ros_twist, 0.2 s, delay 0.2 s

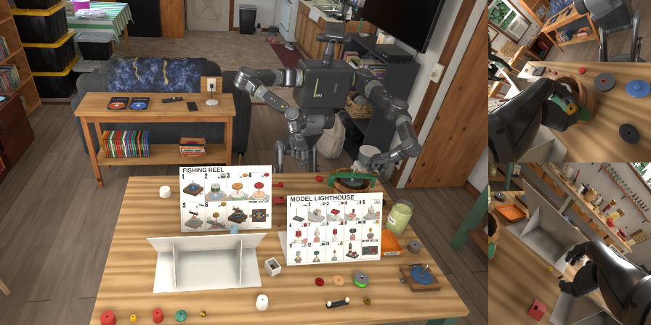R 521 -255 283, 14 1 -99, 98 10 14, 41, tips 15 19 124, 24 75 125, 6 75 125, -10 40 66, -21 40 59. L 531 141 209, 0 -2 -100, 65 76 -1, 19, tips 15 -30 124, 24 -62 125, 6 -64 125, -10 -43 56, -22 -42 51. Base. Camera 1709 -744 1161, -80 15 -58, 14 99 6

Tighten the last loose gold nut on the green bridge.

right_twist: {linear: {x: 0.000, y: 0.000, z: 0.000}, angular: {x: 0.00, y: 0.00, z: 0.00}}
right_gripper: {position: 0.041}
right_thumb: {thumb_x: 0.000, thumb_y: 0.000, thumb_z: 0.000}
right_index: {index_x: 0.000, index_y: 0.000, index_z: 0.000}
right_middle: {middle_x: 0.000, middle_y: 0.000, middle_z: 0.000}
right_ring: {ring_x: 0.000, ring_y: 0.000, ring_z: 0.000}
right_little: {little_x: 0.000, little_y: 0.000, little_z: 0.000}
left_twist: {linear: {x: -0.004, y: 0.000, z: 0.000}, angular: {x: 0.01, y: 0.03, z: 0.43}}
left_gripper: {position: 0.021}
left_thumb: {thumb_x: 0.003, thumb_y: 0.022, thumb_z: 0.003}
left_index: {index_x: 0.002, index_y: -0.019, index_z: 0.003}
left_middle: {middle_x: 0.000, middle_y: -0.021, middle_z: 0.004}
left_ring: {ring_x: 0.000, ring_y: 0.000, ring_z: 0.000}
left_little: {little_x: 0.000, little_y: 0.000, little_z: 0.000}
cmd_vel: {linear: {x: 0.000, y: 0.000}, angular: {z: 0.00}}
